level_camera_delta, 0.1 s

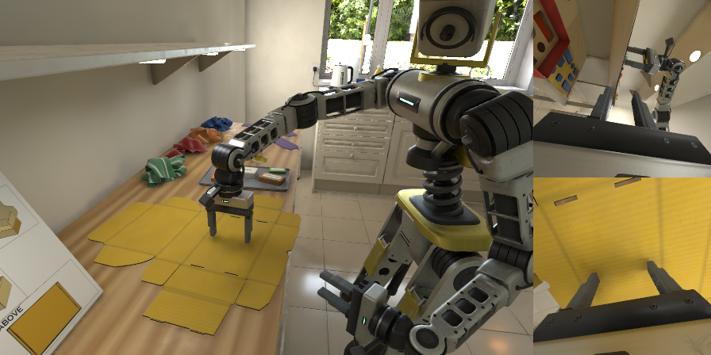R -83 462 690, 0 100 0, -96 0 28, 85. L 138 480 531, -70 -1 72, 1 -100 0, 36. Base. Camera 487, 1 40 92, 100 -2 0

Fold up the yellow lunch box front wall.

R500499500500500500495 L500500499500500500500 B500500500
